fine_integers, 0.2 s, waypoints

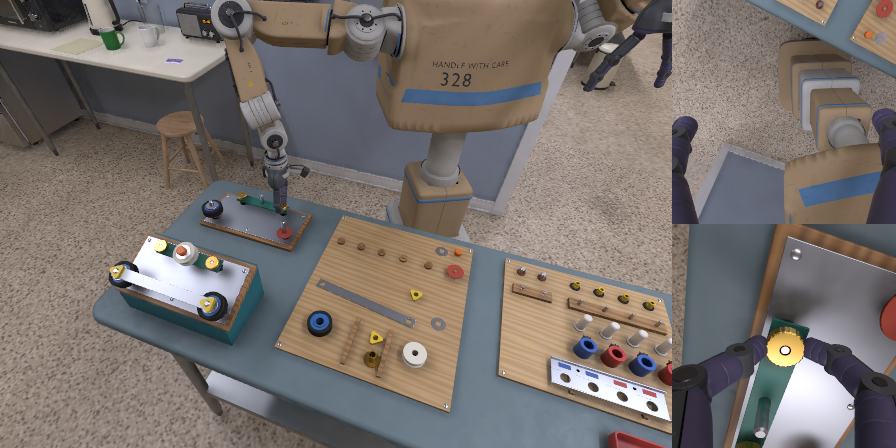R 108 -515 931, 0 0 -100, 97 -22 0, 22, tips 0 -19 146, 0 20 146. L 282 200 1341, 0 0 -100, 0 -100 0, 126, tips 0 75 146, 0 -74 147. Base. Camera 915 -449 1653, -70 8 -71, 11 99 0
10836,-51506,93140,-24563,-19583,12,2174,0,-1858,14567,0,1976,14590,28200,20013,134104,-31412,-22,24,12610,0,7456,14602,0,-7403,14656,0,0,0

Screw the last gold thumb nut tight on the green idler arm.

10914,-51392,93178,-26705,-16518,31,714,0,977,13073,0,-2048,12279,28200,20042,134106,-31412,-21,18,12610,0,7456,14602,0,-7403,14656,-11,12,-4
